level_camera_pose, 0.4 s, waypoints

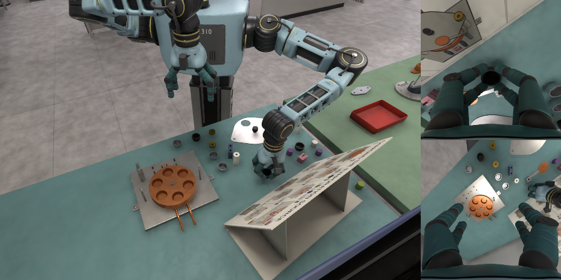R -61 365 535, 0 100 0, 98 0 -20, 92, tips 19 -54 131, 19 54 131, -19 54 131, -19 -54 131. L 174 666 479, 0 100 -1, -100 0 -2, 9, tips 19 13 130, 19 -12 130, -19 -13 130, -19 14 130. Base. Camera 1555, -2 72 69, 100 3 0
R485591384500600500598500480092t500500500i500500500m500500500r500500500 L543667370500600499400500498009t500500500i500500500m500500500r500500500 B500500500

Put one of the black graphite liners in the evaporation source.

R472609397500600500598500480057t500520500i500482500m500482500r500518500 L523651369500600500400500499000t499494497i500511495m500512495r500487494
